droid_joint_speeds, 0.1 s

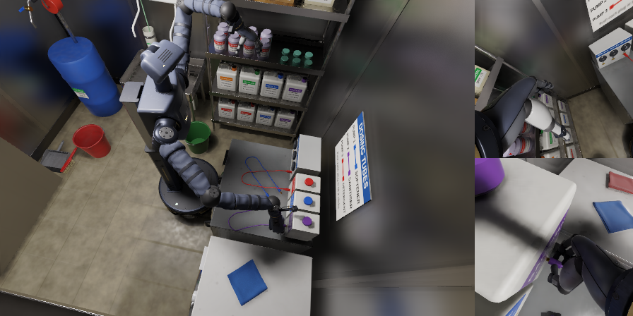R joints 69 49 -92 55 57 -57 126, 659 -503 38, 41 22 -89, -6 -96 -27, 1, tips 15 35 105, 18 57 108, 7 45 62, -10 43 56, -22 42 51. L joints -7 127 43 110 113 -75 43, 438 272 525, 0 0 -100, -100 0 0, 96, tips 15 12 123, 21 -106 124, 4 -106 125, -13 -107 122, -28 -104 102. Torso joints 778. Base. Camera 368 -807 1303, 2 49 -87, 100 1 4

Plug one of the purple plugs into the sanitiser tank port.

[0.01, -0.06, 0.02, -0.12, 0.03, 0.01, -0.08, 1.00, 0.000, 0.000, 0.000, 0.000, 0.000, 0.000, 0.000, 0.000, 0.000, 0.000, 0.000, 0.000, 0.000, 0.000, 0.000, 0.00, 0.00, 0.00, 0.00, 0.00, 0.00, 0.00, 0.00, 0.000, 0.000, 0.000, 0.000, 0.000, 0.000, 0.000, 0.000, 0.000, 0.000, 0.000, 0.000, 0.000, 0.000, 0.000, 0.000, 0.000, 0.000, 0.00]
